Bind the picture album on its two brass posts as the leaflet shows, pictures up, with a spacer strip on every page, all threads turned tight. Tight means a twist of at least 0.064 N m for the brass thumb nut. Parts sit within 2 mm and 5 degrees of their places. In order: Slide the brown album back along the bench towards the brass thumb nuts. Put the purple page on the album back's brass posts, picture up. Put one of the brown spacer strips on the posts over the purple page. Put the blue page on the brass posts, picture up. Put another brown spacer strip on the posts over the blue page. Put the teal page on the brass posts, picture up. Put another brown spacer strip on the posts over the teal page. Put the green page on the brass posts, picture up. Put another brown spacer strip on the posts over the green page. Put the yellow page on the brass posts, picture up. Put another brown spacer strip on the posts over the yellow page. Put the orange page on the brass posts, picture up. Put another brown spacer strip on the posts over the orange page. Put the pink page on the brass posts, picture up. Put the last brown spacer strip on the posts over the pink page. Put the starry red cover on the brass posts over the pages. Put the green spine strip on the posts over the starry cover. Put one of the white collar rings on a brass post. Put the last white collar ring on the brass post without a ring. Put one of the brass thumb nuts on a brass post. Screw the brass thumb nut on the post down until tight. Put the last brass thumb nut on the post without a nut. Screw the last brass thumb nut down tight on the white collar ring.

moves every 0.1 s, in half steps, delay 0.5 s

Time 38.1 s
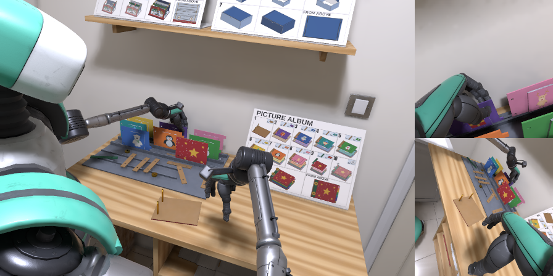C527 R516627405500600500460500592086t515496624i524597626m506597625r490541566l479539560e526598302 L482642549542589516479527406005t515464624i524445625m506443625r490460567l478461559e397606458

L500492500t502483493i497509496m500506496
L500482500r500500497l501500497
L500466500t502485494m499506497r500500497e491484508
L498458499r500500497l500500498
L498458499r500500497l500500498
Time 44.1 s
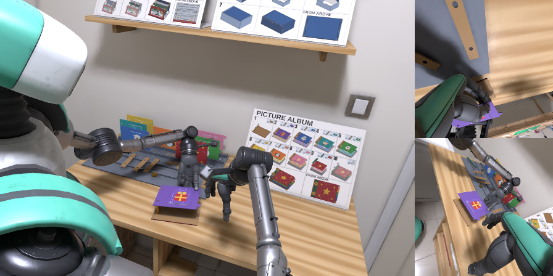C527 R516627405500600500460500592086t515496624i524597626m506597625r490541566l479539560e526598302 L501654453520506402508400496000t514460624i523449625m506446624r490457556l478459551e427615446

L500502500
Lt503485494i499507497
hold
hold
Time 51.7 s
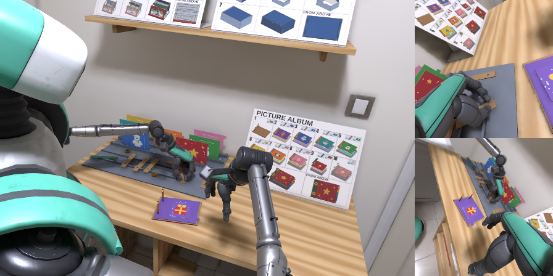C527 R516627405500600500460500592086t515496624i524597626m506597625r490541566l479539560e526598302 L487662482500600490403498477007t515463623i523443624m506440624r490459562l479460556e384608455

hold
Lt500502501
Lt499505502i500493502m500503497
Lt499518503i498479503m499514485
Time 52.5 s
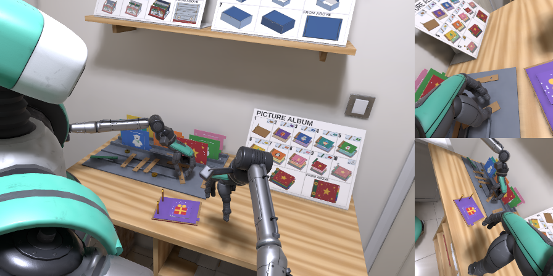C527 R516627405500600500460500592086t516496624i524597626m506597625r490541566l479539560e526598302 L488657482500600490403498478013t515467624i523439625m506440625r490460566l478461560e384607455

Lm501499495
Lm500499497
L500498500t500494501i499502501m500499498
L500486500t500488501i499506501
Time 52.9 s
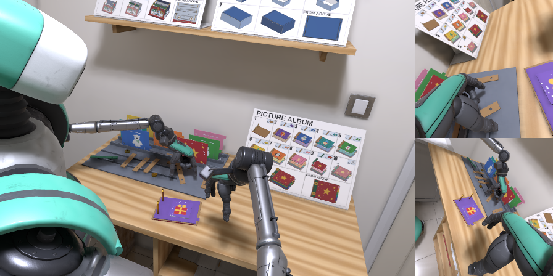C527 R516627405500600500460500592086t516496624i524597626m506597625r490541566l479539560e526598302 L488657482500600490403498478057t515502625i519401626m505459584r490460566l478461560e384607455

L499472502t500486500i499512501
L498456508502498501500t500488496i500513498
L498452512t500489489i500511492
L499478513504498500500t501488484i501511485
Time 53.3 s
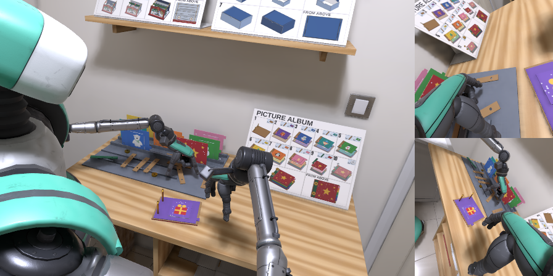C527 R516627405500600500460500592086t516496624i524597626m506597625r490541566l479539560e526598302 L488657482500600490403498478071t515512623i515396624m506456575r490460566l478461560e384607455

L501518510506500501500t501491487i501511485
L501552498507500499500t501489493i502510491
L501568487509500500500t500493499i500502500
L499558481509500500500t500496499i500503499m500500499r500500499l500500499
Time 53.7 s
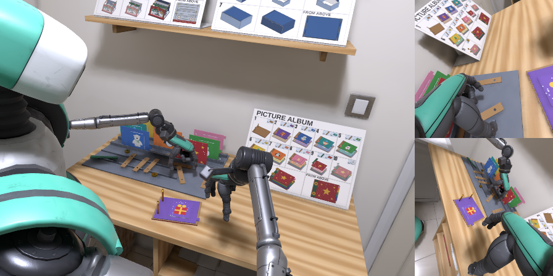C527 R516627405500600500460500592086t515496624i524597626m506597625r490541566l479539560e526598302 L487651483500600491403498477045t515494622i515411624m506456574r490460566l478461560e384605456

L499536486507500499500t500501499i500503499m501500500r499500500l501500500
L499516493t501499499i501506498m500500501r499500500
Lm500500501r500500501
L500500500t500498500i500502500
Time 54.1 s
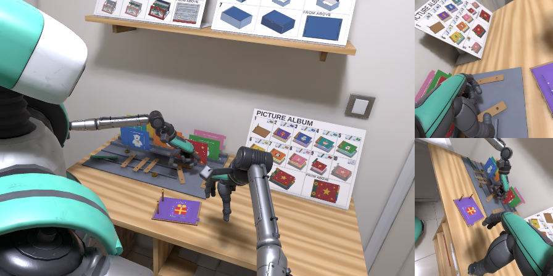C527 R516627405500600500460500592086t516496624i524597626m506597625r490541566l479539560e526598302 L487656484500600496403499476024t516480607i516425608m506456574r490460566l478461560e384606456

Li500501500m500500499
L498500499
L498508499t500499500i500502500r500500499
L497516498i500500501
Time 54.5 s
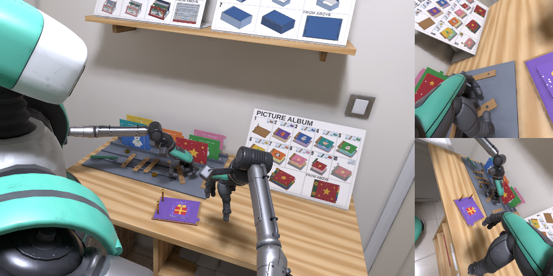C527 R516627405500600500460500592086t515496624i524597626m506597625r490541566l479539560e526598302 L487663482500600500403500476020t517478606i517429607m506456575r490460566l479461560e383608454

L497526498502500501500i500499500
L498528499503498499500i500499500
L498522499
L498512499500500500500
hold
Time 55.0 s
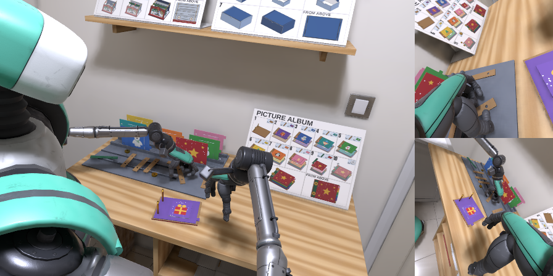C527 R516627405500600500460500592086t515496624i524597626m506597625r490541566l479539560e526598302 L487664481500600500403500476017t517476606i517431607m506456574r490460566l479461560e383609454

hold
hold
Lt500496500i500503501
L498502499t501495500i501504501
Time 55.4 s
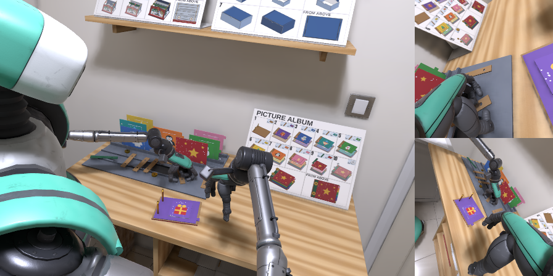C527 R516627405500600500460500592086t516496624i524597626m506597625r490541566l479539560e526598302 L487669481501600501403501475017t517476606i517431607m506456574r490460566l479461560e383610453

hold
Li500504501
Lt500498500i500504500
Li500505500
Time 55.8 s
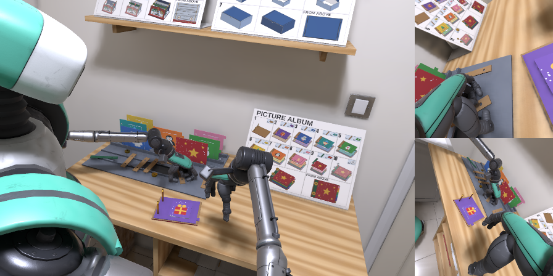C527 R516627405500600500460500592086t515496624i524597626m506597625r490541566l479539560e526598302 L487669481501600501403501476017t517476606i517431607m506456574r490460566l479461560e383611453

Lt500497500i501505500
L497502501t500501500i500500501
Lt500498499i500502499m500500499l500500499
Lt500498498m500500498r500499498l500500498
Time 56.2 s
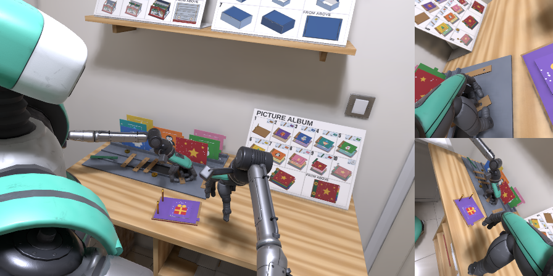C527 R516627404500600500460500592086t516496624i524597626m506597625r490541566l479539560e526598302 L487669481500600501403501476009t518471606i518436607m506456574r490460566l479461560e383610453

L497498501t500496498i500504498m500500497r500500497l500500498
L500490500i501504499m500500497r500500497l500500498
L500480500r500500498l500499498
L500472500t501496499i501504499m500500498r500499498
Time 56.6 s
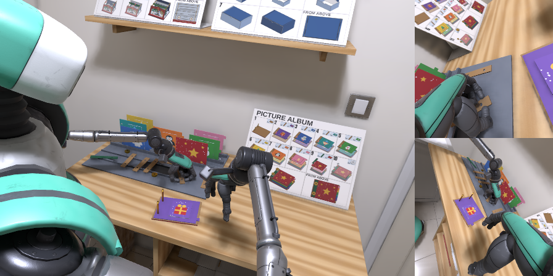C527 R516627404500600500460500592086t516496624i524597626m506597625r490541566l479539560e526598302 L487669481500600500403501476008t517470607i518438608m506456574r490460566l479461560e383610453

L500472500t501495498i501506498m500500498r500499498l500499498
L500476500
L500486500t501493497i501507497m500500498r500499498l500500498
L500494500
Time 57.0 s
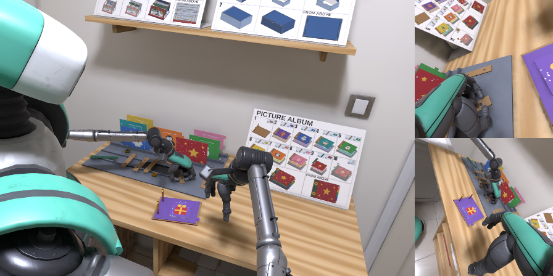C527 R516627405500600500460500592086t516496624i524597626m506597625r490541566l479539560e526598302 L487668481500600500403500476006t517469606i518439607m506456570r490460563l479461557e383610453

Lt501491496i501508497m500499498r500499498l501499498
hold
L501496498t501490494m500499498r499499498
L507482499t501489494i501508496m500500497l500499499
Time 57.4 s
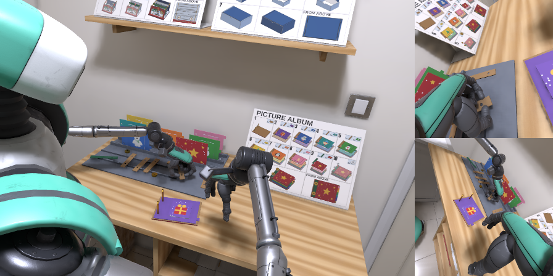C527 R516627405500600500460500592086t516496624i524597626m506597625r490541566l479539560e526598302 L487663481500600501403500476006t518469607i519439607m506456568r490459560l478460555e382608454

L515462497
L529432493500502500500
L539406492
L546392492499502502500r500500499l500500499
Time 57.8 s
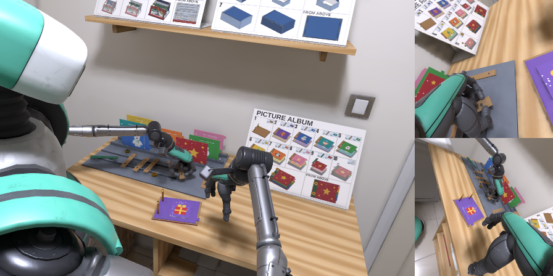C527 R516627405500600500460500592086t516496624i524597626m506597625r490541566l479539560e526598302 L487662481500600500403500476006t518469608i518440607m506455566r490458558l479459553e382608454

L547388490499504502500
L547386490
L547386490502502501500
L546388487501504503500
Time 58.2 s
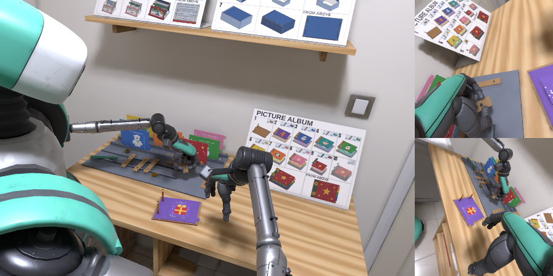C527 R516627405500600500460500592086t516496624i524597626m506597625r490541566l479539560e526598302 L491652481500600501403500476006t517469608i518441607m506456563r489457557l478458552e385607456

L546390480499506502500
L540400458495510504500
L532412435493516505500t502488493i501507498m500499499
L527424416487522507500
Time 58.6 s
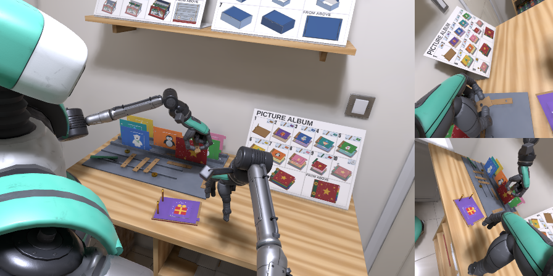C527 R516627405500600500460500592086t516496624i524597626m506597625r490541566l479539560e526598302 L501628479499600501402499478006t517469608i518441606m506456563r490457556l478458551e397604459

L522430404486524508500
L519434401486524508500
L515442400486522508500
L494468405490514506500e528490491
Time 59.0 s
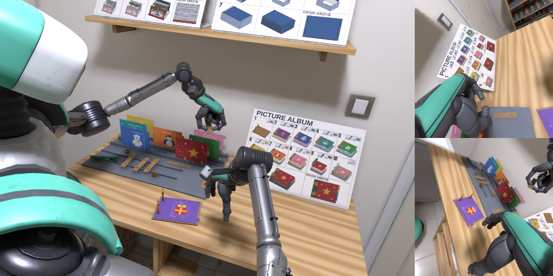C527 R516627405500600500460500592086t516496624i524597626m506597625r490541566l479539560e526598302 L510606472496600499401496484006t517469608i518441606m506455563r490457556l478458551e413598461

L471496410496504502500e488500505
L446528417502494501500e453512515
L430548421506490501500e439526514
L425560425506488501500
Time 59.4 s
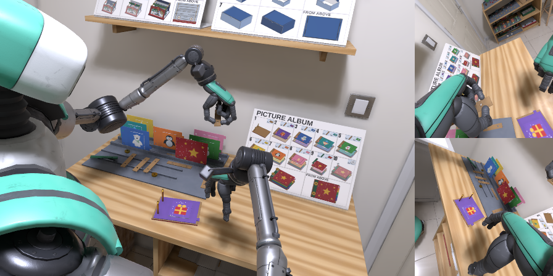C527 R516627405500600500460500592086t516496624i524597626m506597625r490541566l479539560e526598302 L514591452490599491401490502006t518469608i518440607m506455562r490457556l478458551e427593459

L427566431504488500500
L437576453503492502500
L447590479501496503500
L457602510496502502500
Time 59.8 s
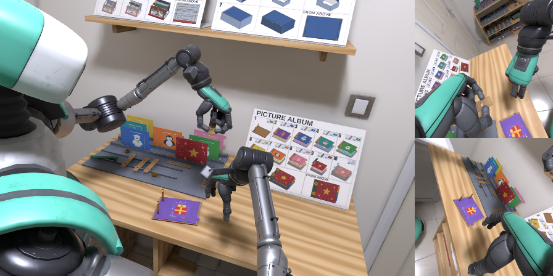C527 R516627405500600500460500592086t515496624i524597626m506597625r490541566l479539560e526598302 L506592432488599490401488504006t518469608i518440607m506455562r490457556l478458551e427592459

L464612530494506503500e401522492
L469616538495508504500e410514488
L471616539496508502500e419502489
L471610539495506502500
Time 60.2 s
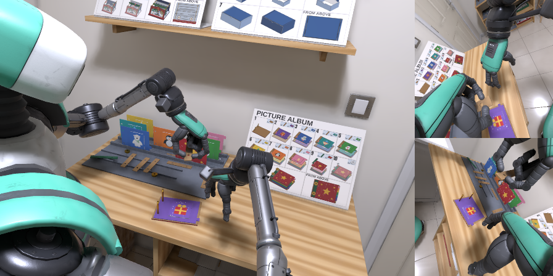C527 R516627404500600500460500592086t516496624i524597626m506597625r490541566l479539560e526598302 L492607420488599493401487497006t518469608i518440607m506455562r490457556l478458551e413600460

L473604535495506502500
L478580527497506501500
L486552517499504502500
L493524508
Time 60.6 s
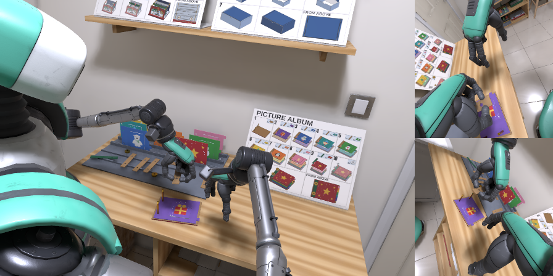C527 R516627405500600500460500592086t516496624i524597626m506597625r490541566l479539560e526598302 L484631426485598490401485501006t518469608i518440607m506455562r490457556l478458551e393604459

hold
L500500500
hold
L497500501
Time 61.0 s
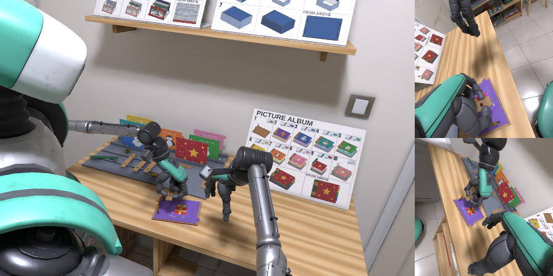C527 R516627405500600500460500592086t516496624i524597626m506597625r490541566l479539560e526598302 L479651432483598488401484506006t518469608i518440607m506455562r490457556l478458551e382603457

L493500501497500501500
L487500499496500502500
L475504500495498504500
L465506496493498505500
L467508497493498505500
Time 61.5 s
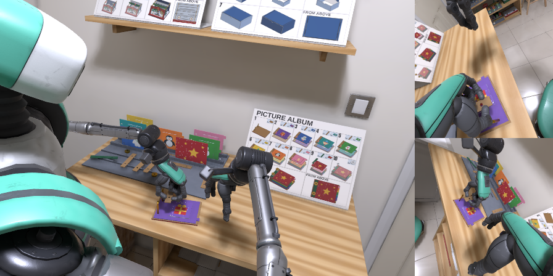C527 R516627405500600500460500592086t515496624i524597626m506597625r490541566l479539560e526598302 L479653433483598488402484506006t518469608i518440607m506455562r490457556l478458551e381603457

L473510499494500503500
L484508500
L494506499
L500504500t501488492i501507498
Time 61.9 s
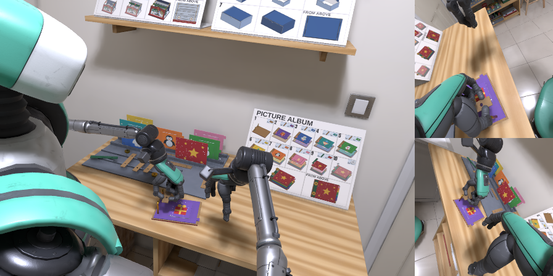C527 R516627405500600500460500592086t516496624i524597626m506597625r490541566l479539560e526598302 L476653433481597485402482506006t518469608i518440607m506455562r490457556l478458551e378601457

L500502500
hold
hold
hold
